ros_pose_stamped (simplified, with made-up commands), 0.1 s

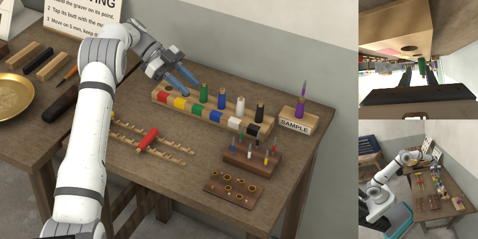R 605 -300 72, -62 -65 -43, 71 -70 5, 34. Base. Camera -566 -135 1039, 73 -8 -68, -12 -99 -1
pose: {position: {x: 0.6053, y: -0.3001, z: 0.0720}, orientation: {x: 0.785, y: 0.313, z: -0.486, w: 0.223}}
gripper: {position: 0.0343}
base: {forward: 0.0000, left: 0.0000, turn_left: 0.000}

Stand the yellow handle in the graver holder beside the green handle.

pose: {position: {x: 0.6007, y: -0.2617, z: 0.0775}, orientation: {x: 0.854, y: 0.239, z: -0.411, w: 0.210}}
